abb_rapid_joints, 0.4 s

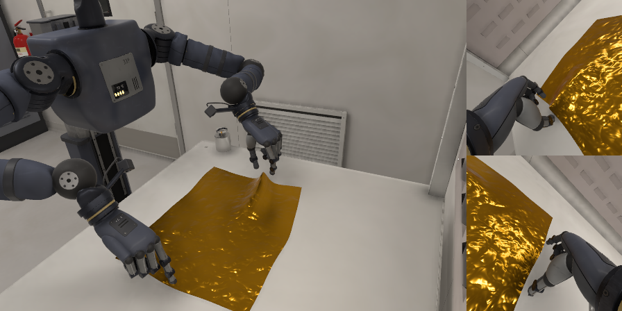R joints 38 82 -53 121 -131 53 -132, 477 -358 879, 1 0 -100, 100 3 1, 72, tips 15 -12 123, 15 105 124, 6 44 74, -9 40 66, -21 38 60. L joints 63 32 -74 111 34 -74 60, 542 34 902, 8 -6 -99, -95 30 -10, 27, tips 15 -18 125, 15 -76 126, 6 -43 74, -10 -41 66, -21 -40 59. Torso joints 669. Camera 884 -657 1381, -46 74 -49, 87 49 -8
T_ROB_R: MoveAbsJ [37.8,81.6,-52.9,121.1,-130.8,52.5,-132.2], vmax, fine, tool0;
T_ROB_R: g_MoveTo 71.7;
T_ROB_R: Set_thumb [15.1,-12.3,123.0];
T_ROB_R: Set_index [15.0,105.4,123.7];
T_ROB_R: Set_middle [6.2,43.5,74.5];
T_ROB_R: Set_ring [-9.5,40.2,65.8];
T_ROB_R: Set_little [-20.9,38.5,60.3];
T_ROB_L: MoveAbsJ [63.1,31.9,-73.8,111.4,34.2,-74.3,59.8], vmax, fine, tool0;
T_ROB_L: g_MoveTo 26.9;
T_ROB_L: Set_thumb [14.9,-17.7,124.6];
T_ROB_L: Set_index [15.1,-75.8,125.5];
T_ROB_L: Set_middle [6.3,-43.2,74.1];
T_ROB_L: Set_ring [-10.0,-40.6,65.9];
T_ROB_L: Set_little [-21.4,-39.5,59.0];
Set_torso [669.1];

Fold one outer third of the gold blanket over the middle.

T_ROB_R: MoveAbsJ [37.9,81.6,-52.8,121.1,-130.7,52.6,-132.2], vmax, fine, tool0;
T_ROB_R: g_MoveTo 71.6;
T_ROB_R: Set_thumb [14.9,-12.0,123.1];
T_ROB_R: Set_index [14.9,105.7,124.2];
T_ROB_R: Set_middle [6.3,43.4,75.0];
T_ROB_R: Set_little [-20.5,38.3,60.9];
T_ROB_L: MoveAbsJ [63.7,39.1,-75.3,111.5,41.8,-55.6,43.2], vmax, fine, tool0;
T_ROB_L: g_MoveTo 32.0;
T_ROB_L: Set_thumb [14.9,-14.3,124.6];
T_ROB_L: Set_index [15.1,-79.4,125.5];
T_ROB_L: Set_middle [6.3,-43.2,74.2];
T_ROB_L: Set_ring [-10.0,-40.6,65.6];
T_ROB_L: Set_little [-21.1,-39.5,59.0];
Set_torso [668.0];
